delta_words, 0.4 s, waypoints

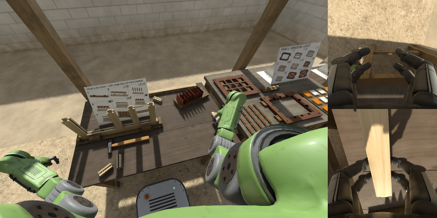R 403 739 436, -1 100 0, -97 -1 -24, 32, tips 18 -28 146, 18 19 145, -18 22 146, -18 -26 146. L -682 779 131, -14 99 5, -25 -9 97, 50, tips 18 33 147, 18 -33 146, -18 -33 146, -18 33 147. Base. Head -14 53. Camera 1539, 0 80 60, 100 0 0

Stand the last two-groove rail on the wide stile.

R left 4 up 4 near 2 tipright 1 close 15t500532486i500458474m500456474r500544475 L left 4 down 2 near 4 tipaway 0t500500500i500500500m500500500r500500500 B462590497
